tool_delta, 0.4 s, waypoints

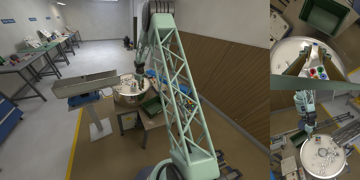R 82 698 867, 12 99 11, -59 16 -79, 31. Camera 769, 0 64 77, 100 0 0

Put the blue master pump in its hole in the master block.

R501501504498497502500
